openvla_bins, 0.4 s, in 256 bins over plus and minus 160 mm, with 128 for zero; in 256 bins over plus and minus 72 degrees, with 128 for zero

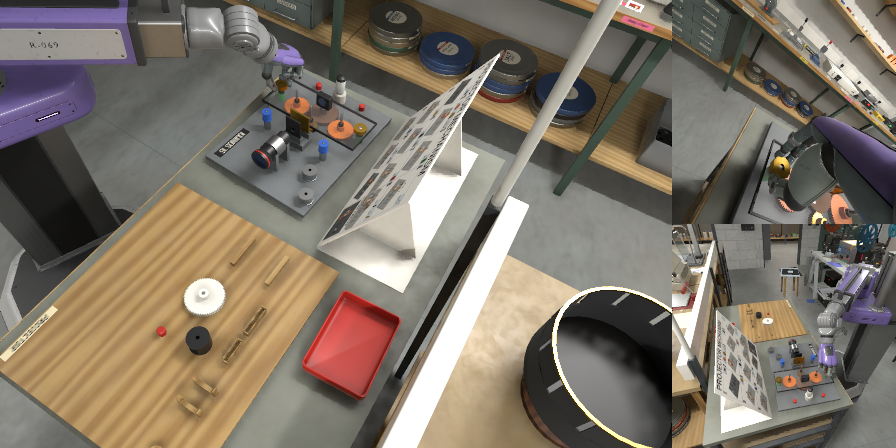R -129 -331 1149, -7 57 82, 68 -57 45, 21, tips 17 29 121, 24 64 122, 6 65 122, -8 30 73, -17 32 64. Base. Camera 842, 6 -56 -83

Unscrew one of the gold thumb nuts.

128 128 129 132 95 78 20 127 112 134 130 136 130 128 138 131 128 129 130 127 128 129 128 128 128
